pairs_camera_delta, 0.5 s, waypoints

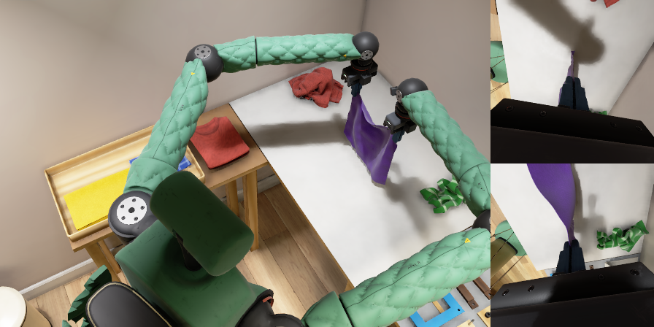R 487 -83 1667, 3 57 82, 89 -40 24, 2. L 380 -246 1786, 4 58 82, 89 -40 24, 2. Base. Camera 1620, -4 -57 -82

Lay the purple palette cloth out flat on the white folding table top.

R: position x=-1 y=+10 z=+13 rotation rx=-0.3 ry=+0.2 rz=+0.0 grip=+2 | L: position x=-2 y=+8 z=+15 rotation rx=+0.0 ry=+0.0 rz=-0.1 grip=-2 | base forward=+0 left=+0 turn_left=+0.0
